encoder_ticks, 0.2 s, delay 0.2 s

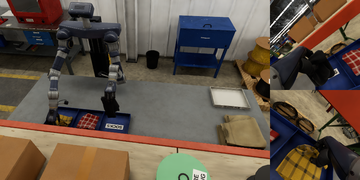R joints 10 57 -49 50 23 -62 29, 692 -112 41, -3 0 -100, 100 0 -3, 28, tips 15 25 125, 21 68 126, 4 68 126, -13 68 122, -27 70 110. L joints 31 34 -18 111 19 -82 -2, 563 282 228, 38 0 -93, -93 0 -38, 5, tips 17 -41 122, 21 -61 125, 4 -60 125, -13 -56 121, -28 -57 109. Torso joints 591. Base. Camera 1393 618 1183, -71 -12 -70, -15 99 -2
2162,2697,1486,2617,2313,1339,2377,28,15,25,125,21,68,126,4,68,126,-13,68,122,-27,70,110,2405,2430,1840,3307,2262,1112,2029,5,17,-41,122,21,-61,125,4,-60,125,-13,-56,121,-28,-57,109,591,0,0,2048

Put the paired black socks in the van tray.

2174,2683,1481,2646,2297,1342,2388,40,15,19,125,21,74,126,4,74,126,-13,75,122,-27,77,110,2404,2430,1840,3307,2262,1112,2029,0,18,-55,116,20,-49,121,5,-55,123,-13,-55,121,-28,-57,109,591,0,0,2048
